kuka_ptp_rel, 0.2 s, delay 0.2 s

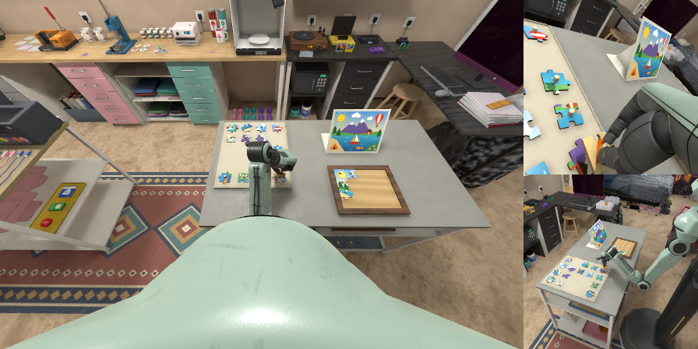R joints -1 11 122 -32 -107 40, 556 -98 84, 0 0 -100, 56 -83 0, 0, tips 20 44 148, 22 69 150, 8 54 76, -14 52 68. Torso joints 587. Base. Head 0 57. Camera 99 -18 755, 54 1 -84, 0 -100 -1

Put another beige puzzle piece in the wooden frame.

PTP_REL {A1 6.10, A2 -2.63, A3 3.52, A4 3.08, A5 1.31, A6 -4.41}
GRIP(0.3)
